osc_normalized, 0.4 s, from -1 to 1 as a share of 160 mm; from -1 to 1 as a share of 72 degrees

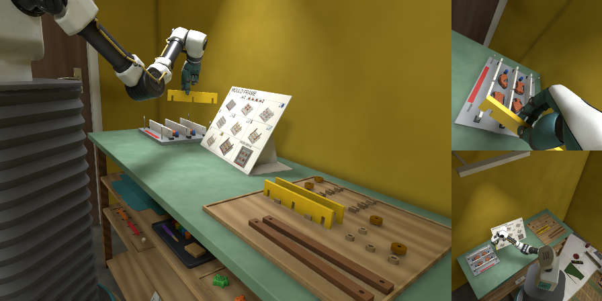R 583 -271 1019, -1 0 -100, 83 56 0, 2, tips 15 38 124, 24 55 125, 5 55 125, -10 43 56, -21 38 56. Base. Camera -614 -791 1126, 93 26 -27, 28 -96 5

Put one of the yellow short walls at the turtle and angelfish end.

[0.241, 0.230, -0.320, 0.000, 0.003, 0.175, 1.00, 0.000, 0.000, 0.000, 0.000, 0.000, 0.000, 0.000, 0.000, 0.000, 0.000, 0.000, 0.000, 0.000, 0.000, 0.000, 0.000, 0.000, 0.000]
